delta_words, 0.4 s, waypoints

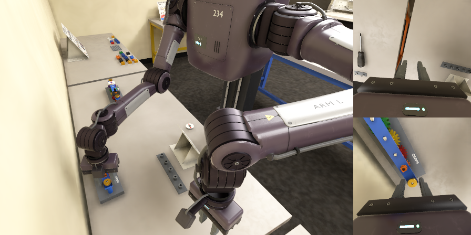R -249 613 433, 0 100 1, 100 -1 9, 38. L 80 488 226, 0 100 0, -60 0 80, 28. Base. Camera 699, 0 60 80, 100 0 0

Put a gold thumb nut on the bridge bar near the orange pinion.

R right 1 ccw 22 L right 0 tipaway 0 B500500500
